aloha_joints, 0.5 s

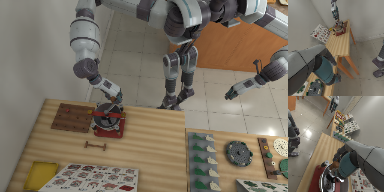R joints 92 139 -98 120 125 -58 -80, 153 -646 248, 4 -8 -100, 72 69 -2, 23, tips 21 35 153, 34 79 154, 9 77 155. L joints 75 52 -75 132 85 -59 -15, 414 24 225, -2 -2 -100, 2 100 -2, 23, tips 21 -28 153, 22 -88 154, 9 -54 93. Torso joints 549. Base. Camera 646 -708 1113, -44 23 -87, 42 91 3
[1.317, 0.902, -1.314, 2.310, 1.482, -1.037, -0.268, 0.19, 0.021, -0.028, 0.153, 0.022, -0.088, 0.154, 0.009, -0.054, 0.093, 1.597, 2.429, -1.704, 2.101, 2.177, -1.009, -1.390, 0.19, 0.021, 0.035, 0.153, 0.034, 0.079, 0.154, 0.009, 0.077, 0.155, 0.549, 0.000, 0.000, 0.000]

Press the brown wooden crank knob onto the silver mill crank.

[1.317, 0.902, -1.314, 2.310, 1.482, -1.038, -0.268, 0.20, 0.021, -0.028, 0.153, 0.022, -0.089, 0.154, 0.009, -0.054, 0.093, 1.604, 2.421, -1.733, 2.093, 2.167, -0.993, -1.401, 0.06, 0.022, 0.048, 0.150, 0.033, 0.073, 0.153, 0.009, 0.070, 0.153, 0.549, 0.000, 0.000, 0.000]
